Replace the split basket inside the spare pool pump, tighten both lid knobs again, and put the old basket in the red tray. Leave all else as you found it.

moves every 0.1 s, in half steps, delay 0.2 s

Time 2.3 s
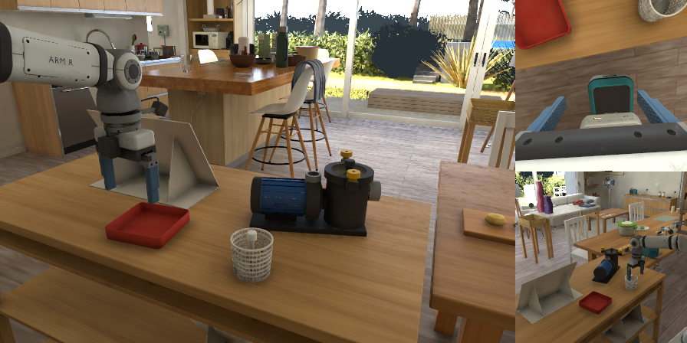C521 R438578415500600500585500448110e403510330

hold
R500498500
R500490500e500492500
R500482500e500482500
R500472500e500470500
R500466500e500464500
R500458500e500460500
R500450500e500458500
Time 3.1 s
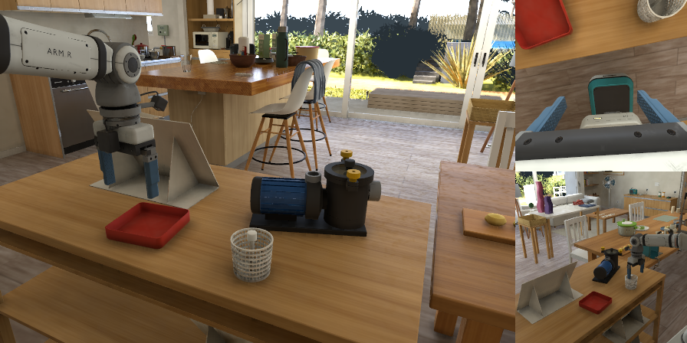C521 R438575415500600500585500448110e403507330

R500448500e500456500
R500452500e500456500
R500456500e500456500
R500454500e500456500
R500454500e500456500
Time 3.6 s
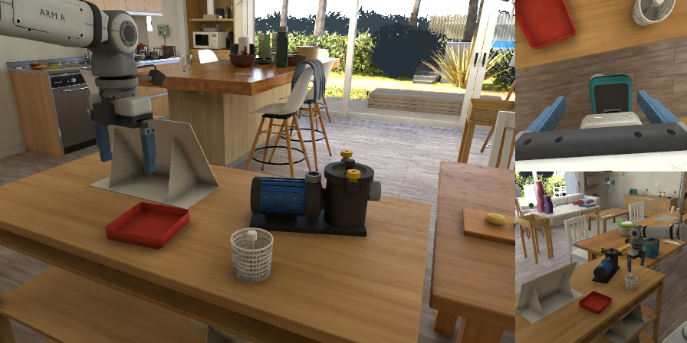C521 R438562415500600500585500448110e403496330

R500458500e500456500
R500458500e500456500
R500456500e500456500
R500458500e500456500
R500456500e500456500
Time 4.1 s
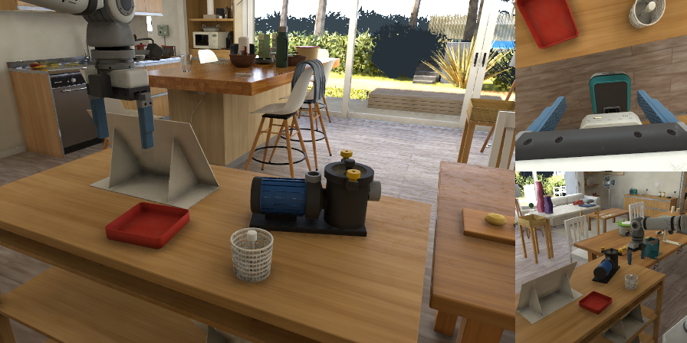C521 R438550415500600500585500448110e403484330

R500458498e500456500
R500456498e500456500
R500454500e500456500
R500456500e500456500
R500458500e500456500
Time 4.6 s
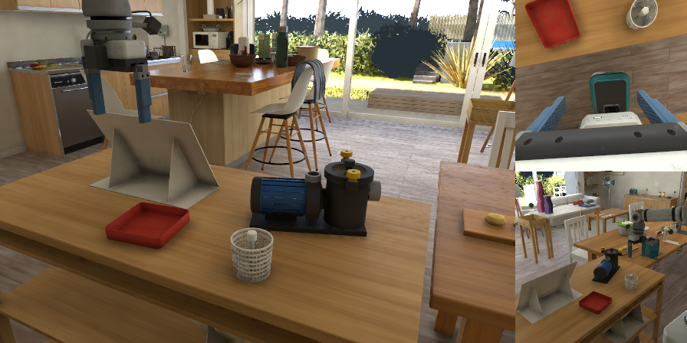C521 R438539415500600500585500448110e403473330

R500458500e500456500
R500454500e500456500
R500456500e500456500
R500456500e500456500
R500456500e500456500
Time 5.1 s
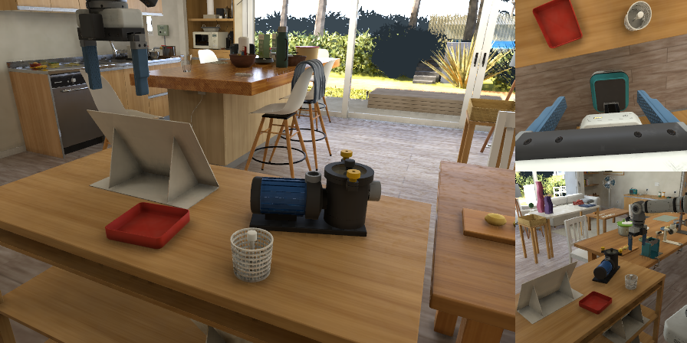C521 R438527415500600500585500448110e403461330

R500456500e500456500
R500456500e500456500
R500456500e500456500
R500460500e500456500
R500470500e500456500
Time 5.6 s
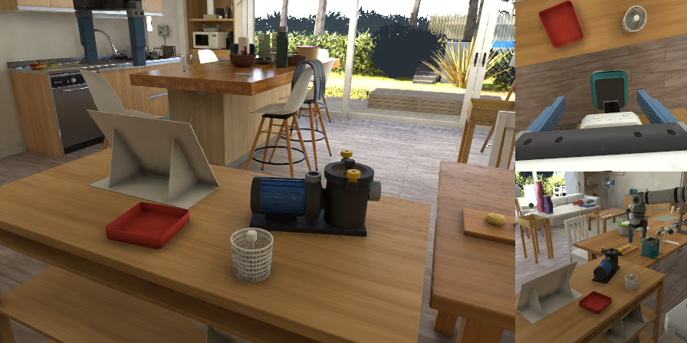C521 R438516415500600500585500448110e403449330

R500478500e500468500
R500486500e500484500
hold
hold
hold
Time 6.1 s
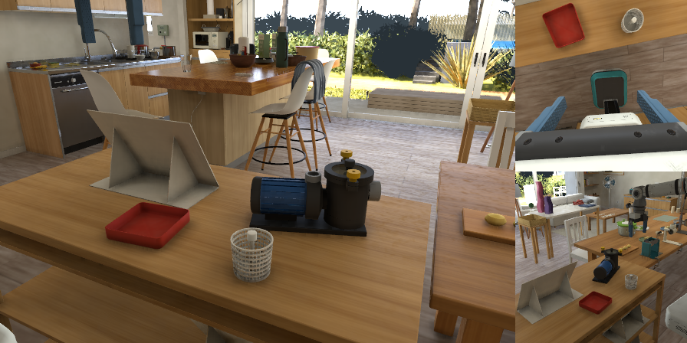C521 R438508415500600500585500448110e403440330

hold
B500500499
B501500494
B501500485
R500500500 B502500472
B503500460
R502500498 B504499449
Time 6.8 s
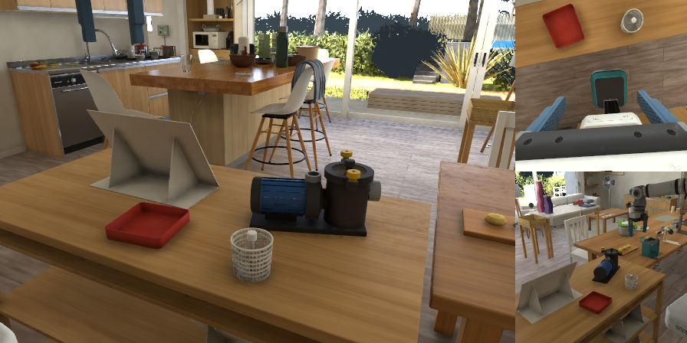C521 R439508415500600500585500447110e403440330

B504499437
B504499426
B505498417
B506498407
R502500498 B507497399
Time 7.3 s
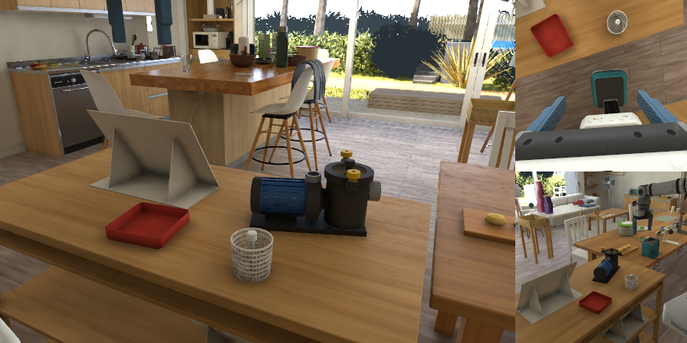C521 R453508410500600500577500437110e407440330

R504500499 B507497394
B507496388
R498498500500502500500 B508494385
B508493382
B506494380
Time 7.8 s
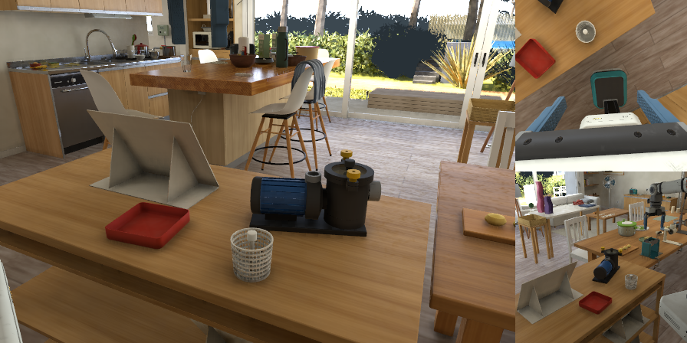C521 R479508394500600500559500419110e414440329

B507492380
B510488392
B507490396
B505491396
B508485411
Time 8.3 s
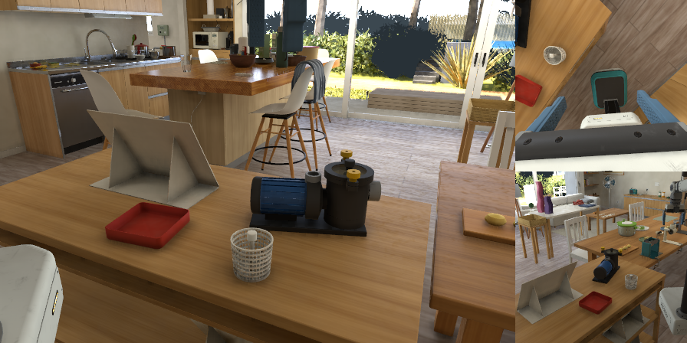C521 R506508364499600500529500404110e422440324

B509483427
B505487434
B505485439
R497498504 B505481455
B501482460
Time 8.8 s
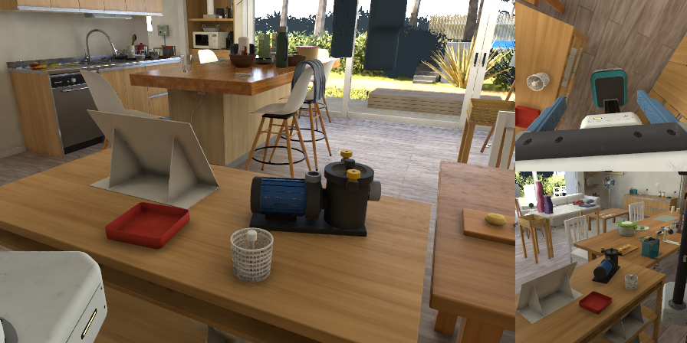C521 R519508332499600500498500400110e428440319

R497500505500498500500 B499482462
B499480471
B498479480
hold
R496498507 B498479496
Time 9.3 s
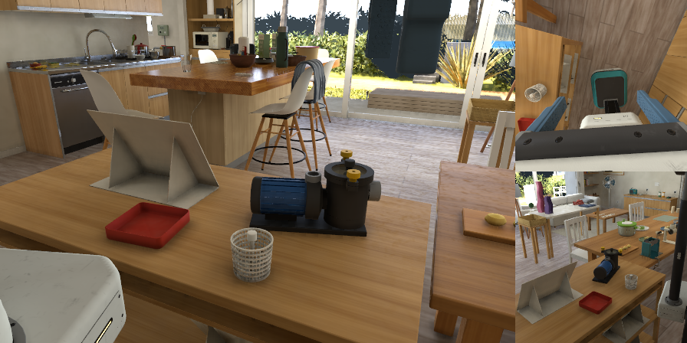C521 R523508319500600500487500401110e431440316

B501479507
B504479521
B506479537
R501500504 B509480555
R497498504 B512481572
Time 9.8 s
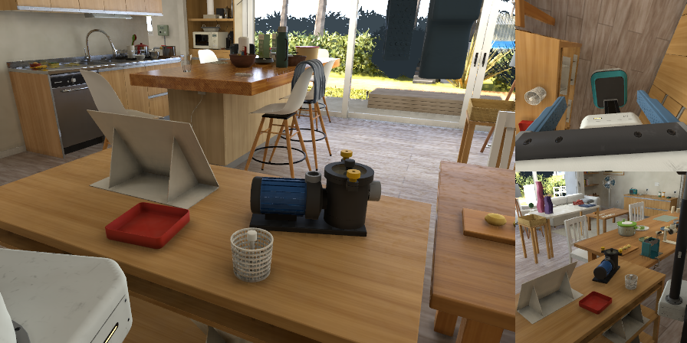C521 R525508316500600501485500401110e433440315

B515482588
B518483601
R500500502 B520484613
R500500502500498500500 B523487624
B524488631
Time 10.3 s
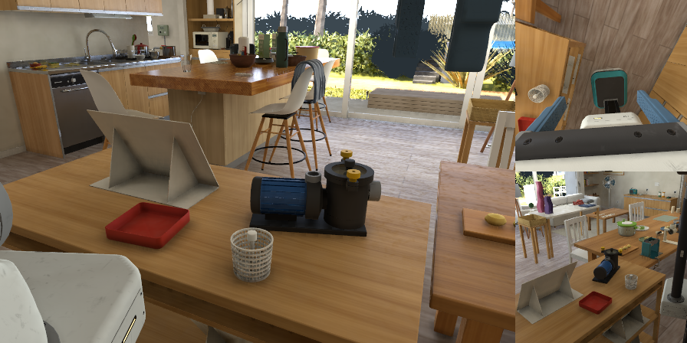C521 R532508329499600500496500400110e441440317

B527491639
R498498500 B529494645
B531496648
R501502504 B530496652
B532500653
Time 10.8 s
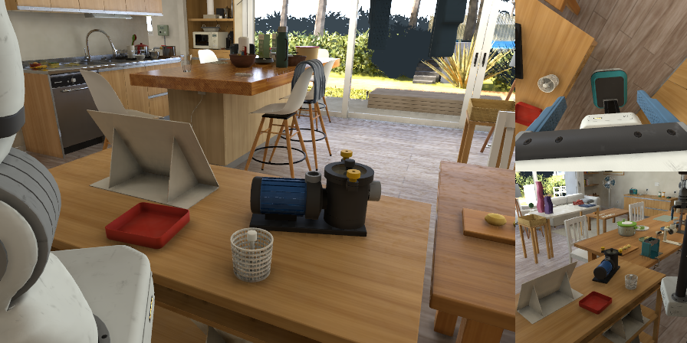C521 R538508359499600500522501402110e452440324

B535505649
B534504640
B529501632
B532507621
B532513601
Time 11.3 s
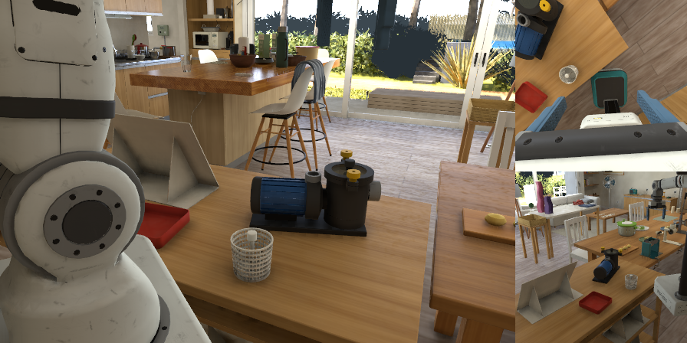C521 R531509402499600499555500416110e463440337

B526506584
R504494480 B523505582
B523511563
B519512551
R500504510498502500500 B515509542
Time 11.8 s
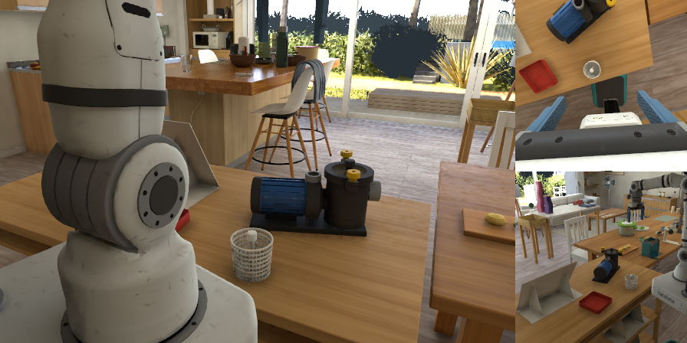C521 R512507431499600500580501440110e468440352

R506490479 B513511533
R500498498 B510514517
B507514515
R505498495 B504514512
hold
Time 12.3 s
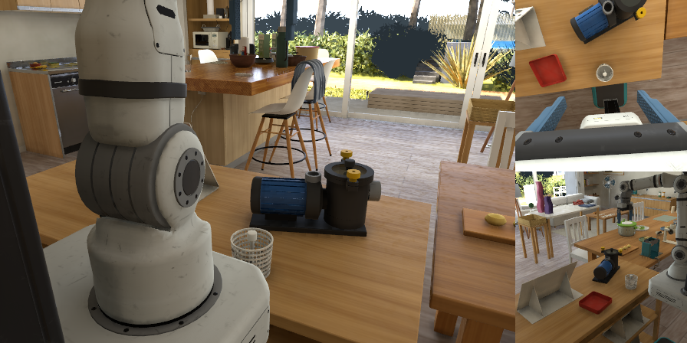C521 R500508449500600499588500452110e470440361

R498500500
hold
hold
hold
hold
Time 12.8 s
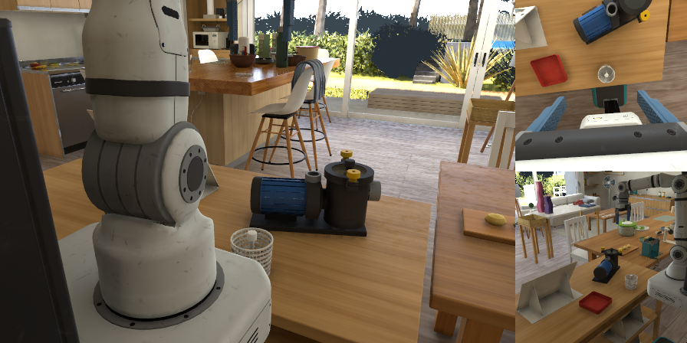C521 R500508450500600499589500454110e471440362

hold
hold
R525522507500532500460 B500500500
R552544517500566500460
R577564524500592500460
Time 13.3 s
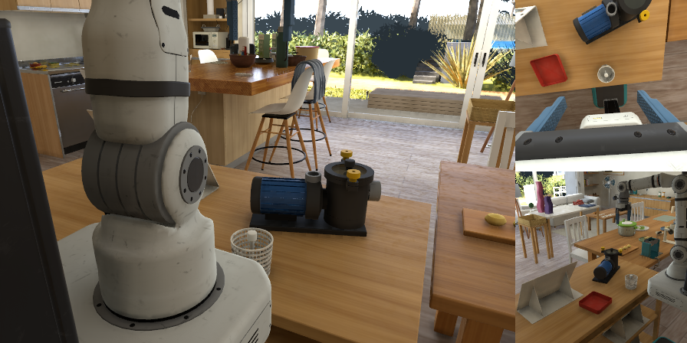C521 R500508450500600499589500454110e471440362

R587572526500606500460
R591574524500614500460
R593576525500616498465
R594578521500616498500
R590580518500616498500
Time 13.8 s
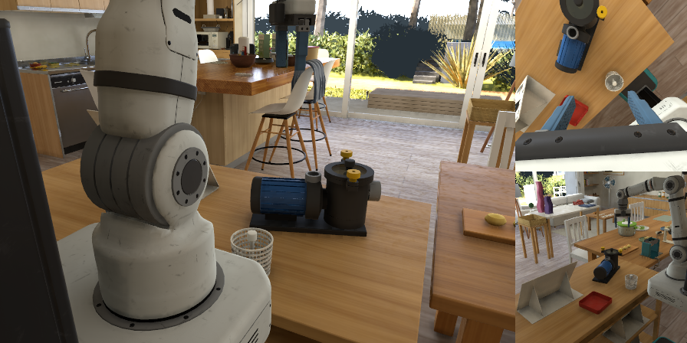C521 R518524455499600499526500404077e479443375

R590580520500616498500
R587582526500616498500
R583588525500616498500
R577592524500616498500
R569598520502614498500
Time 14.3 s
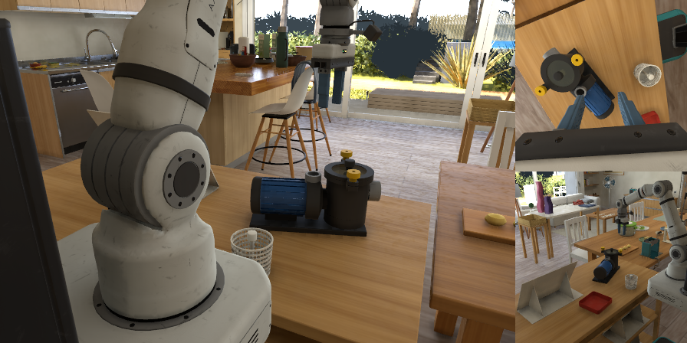C521 R542545462499600500429499430051e494452391

R558600516502612498500
R539596510500600498500
R521584506500582498500
R507550504500548498500
R502516500
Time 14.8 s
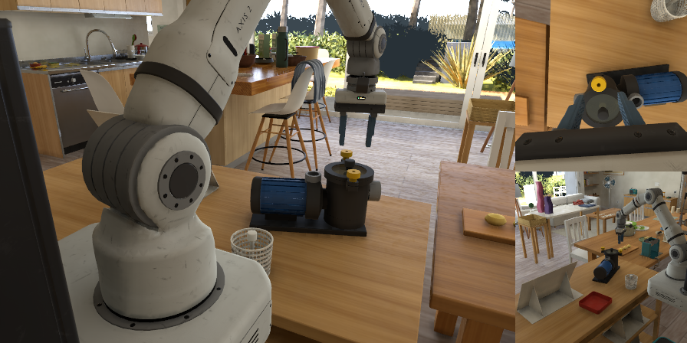C521 R558571466499600500403499523051e509465403

hold
hold
R498520500
R496540499
R496550497
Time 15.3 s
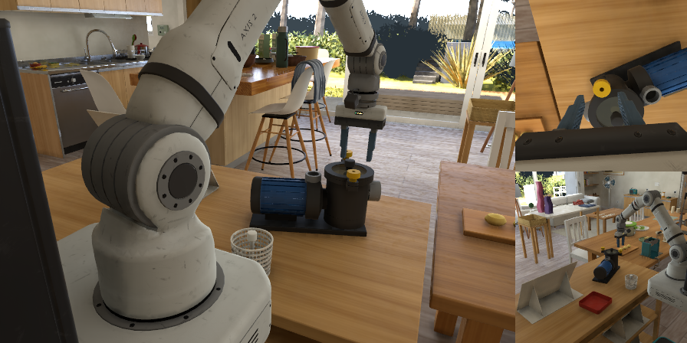C521 R560577467500600500410500543051e511468406

R498548500
R500540500
R500528500
hold
hold
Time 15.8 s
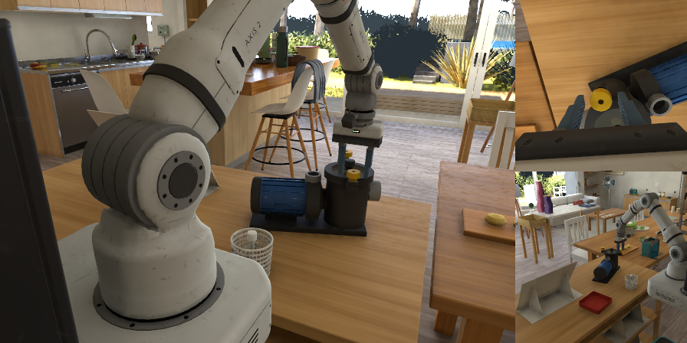C521 R559588467500600500410500543051e513472409

hold
R500500500
R500500500500500500460
R500500500500500500460
R500500500500500500460
R500500500500500500460
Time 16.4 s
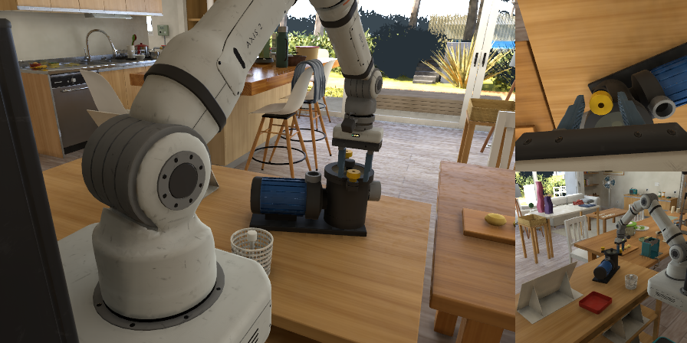C521 R559590467500600500410500543051e514473410

R500500500500500500462
hold
R500498500500492500500
R500498498500454500500
R500498498500412500500
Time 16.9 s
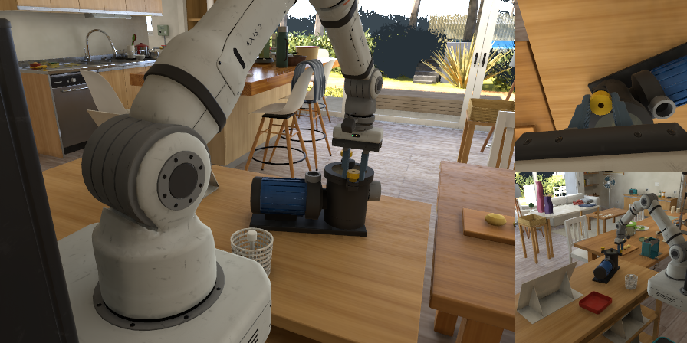C521 R559590467500600500410500543030e514473410

R500498498500390500500
R500498498500386500500
R500498498500386500500
R500498498500386500500
R500498498500386500500
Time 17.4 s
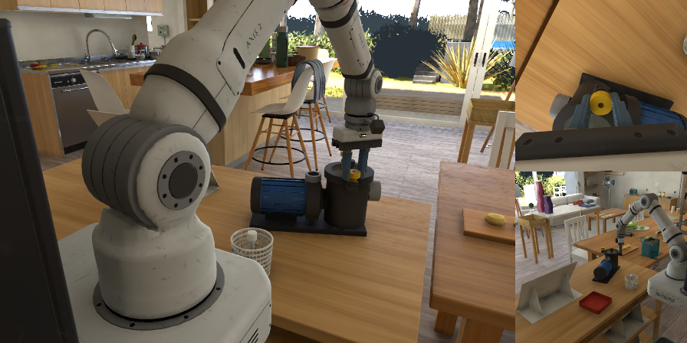C521 R559590467500600500408500462030e514473410

R500498498500386500500
R500498500500386500500
R498498500500384500500
R498498500500384500500
R500498500500386500500
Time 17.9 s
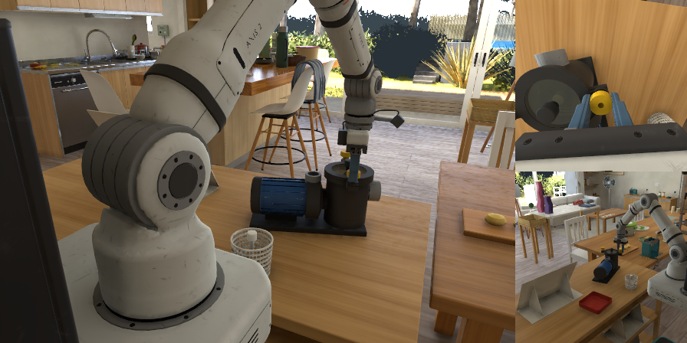C521 R559590466500600500486500401030e514473410

R500498500500386500500
R500498500500386500500
R500498500500386500500
R500498500500386500500
R500498500500386500500
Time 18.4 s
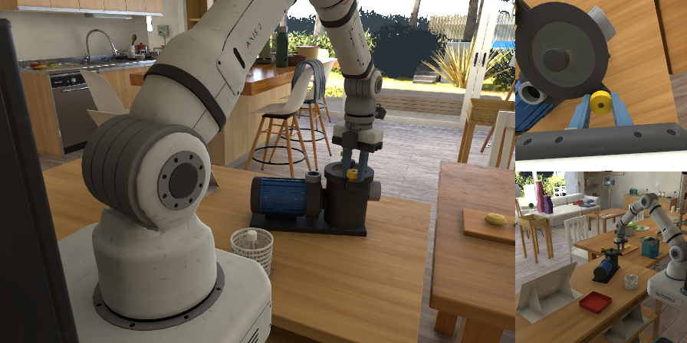C521 R559590466500600500579500438030e514473410

R500498500500386500500
R500498500500386500500
R500498500500386500500
R500498500500386500500
R500498500500386500500
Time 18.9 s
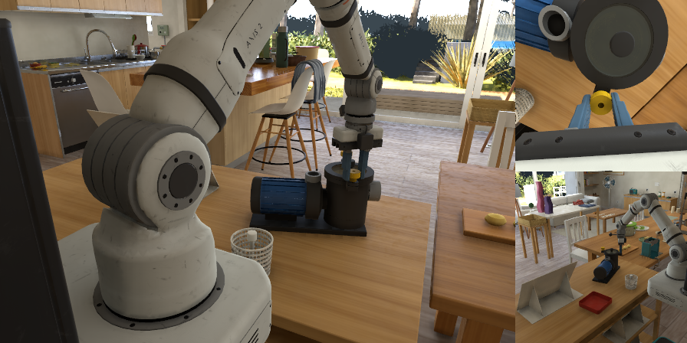C521 R559590466500600500593500537030e514473409

R500498500500384500500
R498498498500384500500
R498498498500386500500
R498498498500386500500
R498498498500386500500
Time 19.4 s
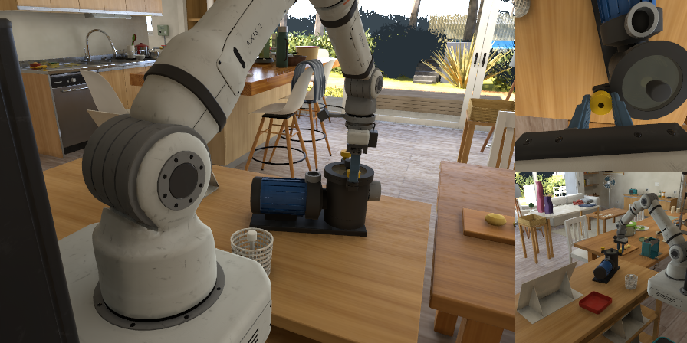C521 R559590466500600500515500599030e514473409

R498498500500394500500
R498498498500432500500
R498498498500474500500
hold
hold
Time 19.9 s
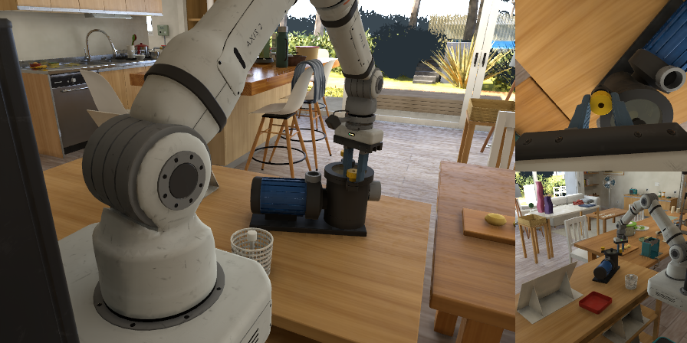C521 R559590467500600500438500579030e514473409

R498498498500500498515
R498498498500500500512
hold
hold
R502500500500526498500
R500500500500570498500
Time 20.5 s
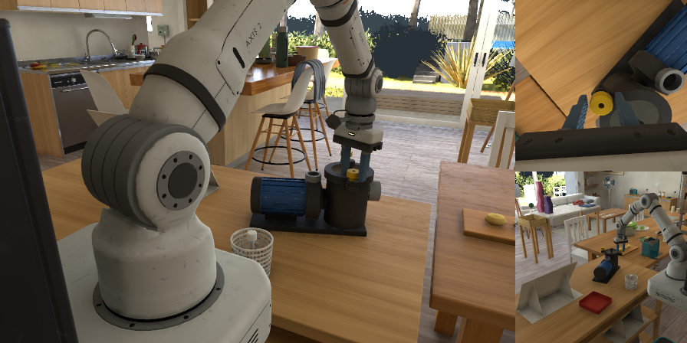C521 R559589466500600501438500578042e514473409

R500500500500602500500
R500500500500612502500
R500500500500614500500
R498498500500614500500
R498498500500614500500
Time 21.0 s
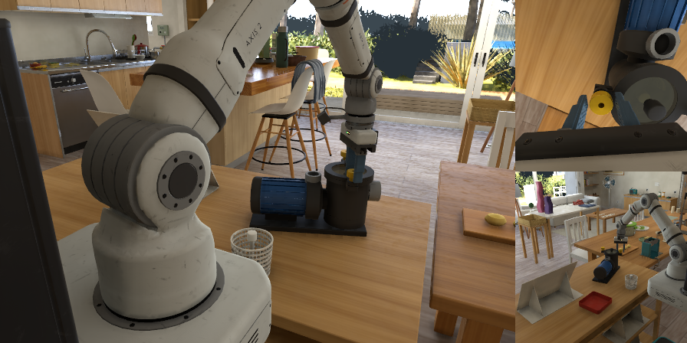C521 R559590466501600500496500600042e514473409

R500500498500614500500
R500500498500614500500
R500500500500614502500
R500498500500614502500
R500500500500614500500
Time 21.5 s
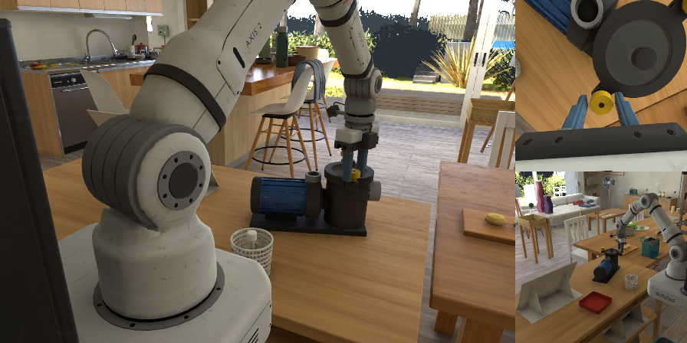C521 R559590466501600500584500554042e513473409

R500498500500614500500
R498498500500614500500
R500500500500614500500
R500502500500614500500
R500500500500614500500
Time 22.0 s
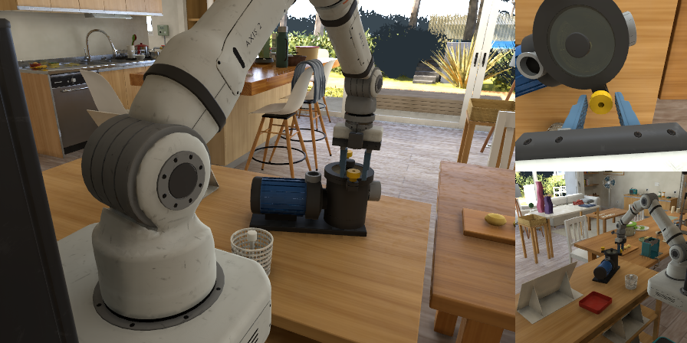C521 R559589466500600500589500454042e514473409

R500498500500614500500
R500498500500614500500
R500500500500614500500
R500500500500614500500
R500500500500614500500
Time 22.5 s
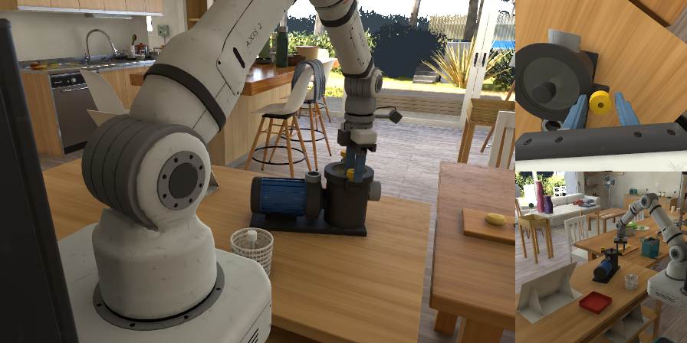C521 R559589466500600500506500400042e514473409

R500500500500614500500
R500500500500614500500
R500498498500614500500
R498498498500614500500
R498500500500614498500
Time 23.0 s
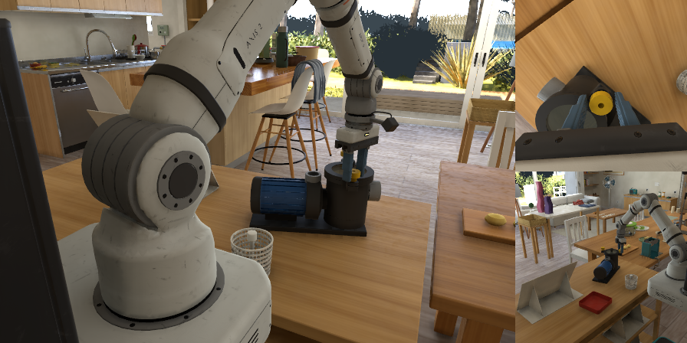C521 R559590466500600500417500444042e514473410

R500500500500614498500
R500500500500590500500
R500500500500546500500
R500500500
hold
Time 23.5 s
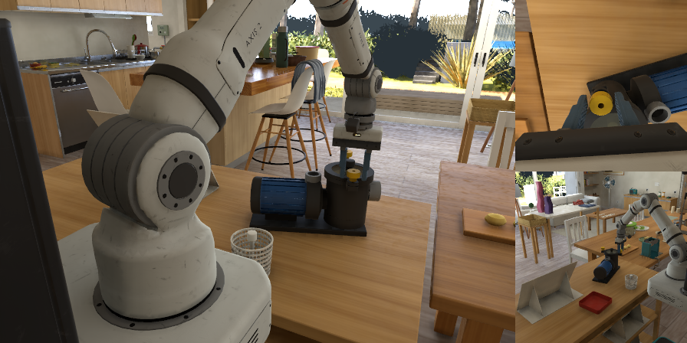C521 R559590466500600500408500538042e514473409

hold
R500500500500500500460
R500500500500500500460
R500500500500500500460
R500498500500500500461
hold
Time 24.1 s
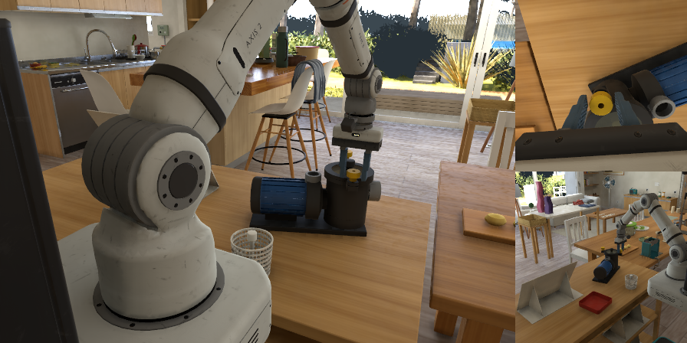C521 R559590466501600500410500543040e514473410

hold
R500498500500474500500
R500498500500430500500
R500498498500398500500
R498498498500388500500
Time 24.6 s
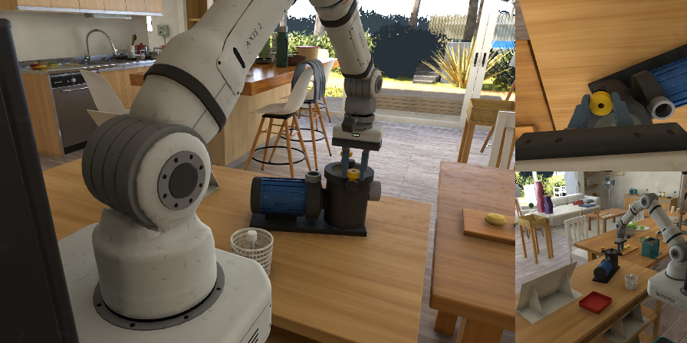C521 R559590466501600500407500537032e514473410

R498498500500386500500
R498500500500386500500
R500498500500386500500
R500498500500386500500
R500498500500386500500
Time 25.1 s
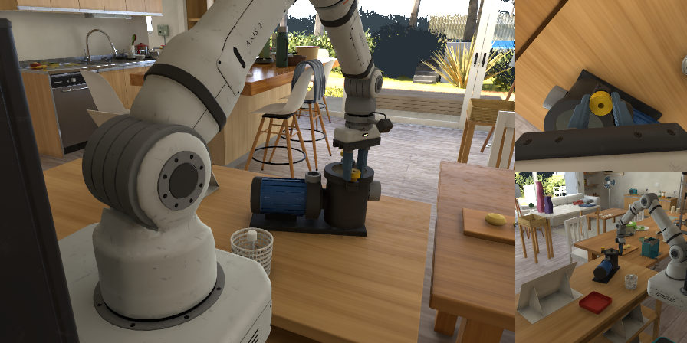C521 R559590466500600501418500443032e514473409

R500498500500386500500
R500498498500386500500
R498498498500386500500
R498498498500386500500
R498498498500386500500
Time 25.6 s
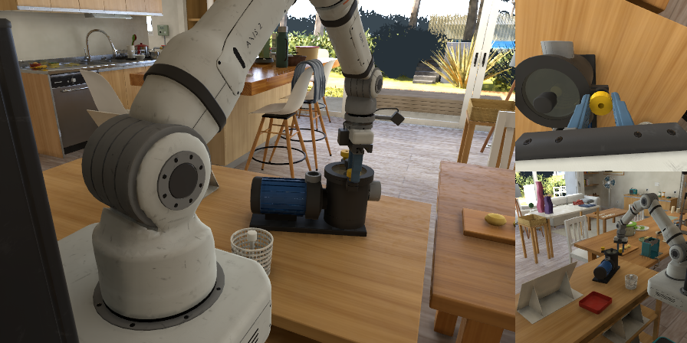C521 R559590466500600500507500400032e514473409

R498498498500384500500
R498498498500384500500
R498498498500386500500
R500498498500386500500
R500498498500386500500
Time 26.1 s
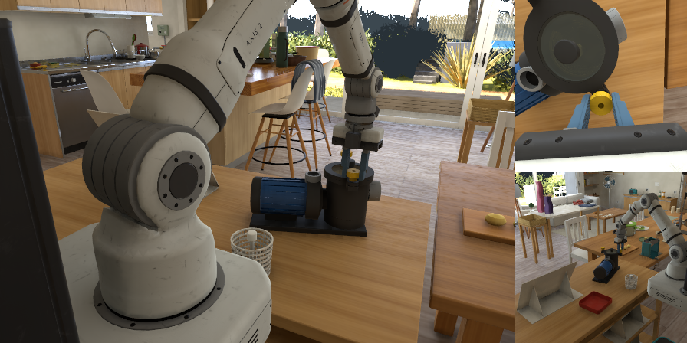C521 R559590466499600500590500456032e514473409

R500498498500386500500
R500498498500386500500
R500498498500386500500
R500498498500386500500
R500498498500386500500
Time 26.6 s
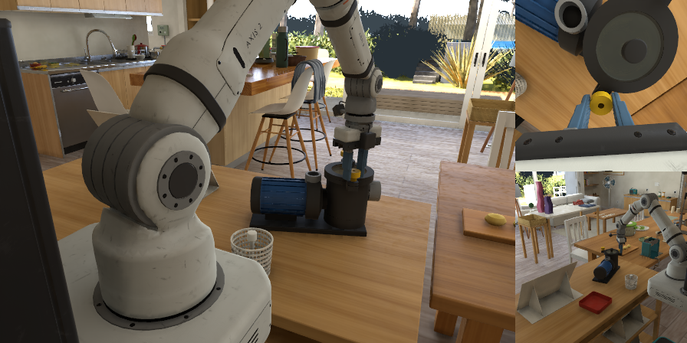C521 R559589466500600499583500555032e514473409

R500498498500386500500
R500498498500384500500
R500498498500384500500
R500498498500386500500
R500498498500412500500
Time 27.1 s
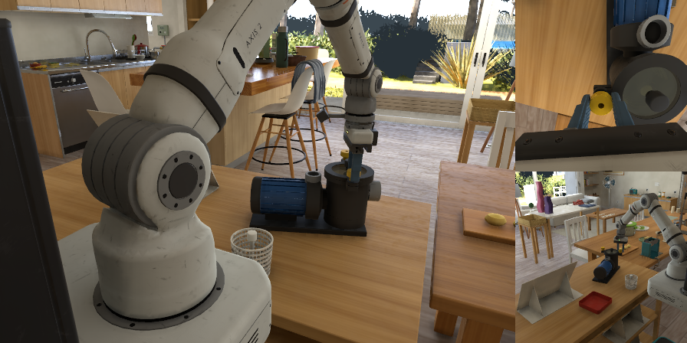C521 R559589466500600500494500600032e514473409

R500498498500454500500
hold
hold
hold
R500498498500502500514
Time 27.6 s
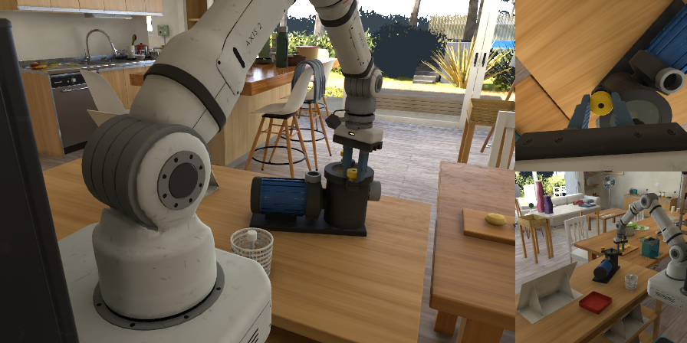C521 R559589466501600500437500578032e514473409

R500498498500502500510
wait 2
R498500500500500500500
hold
R500498500500524500500
R500498502500570500500
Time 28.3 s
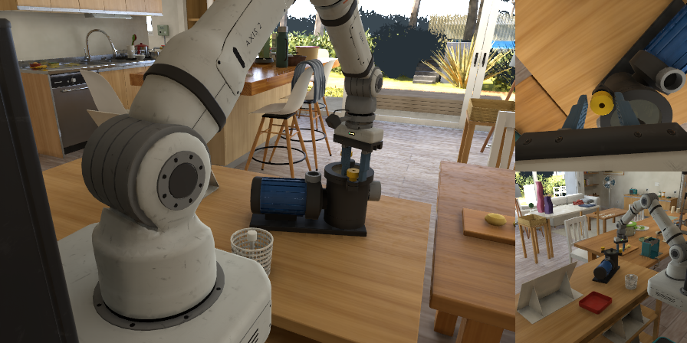C521 R559589466501600500438500578042e514473409

R500500502500602500500
R500500500500612500500
R500498500500614500500
R500498500500614500500
R500500500500614500500
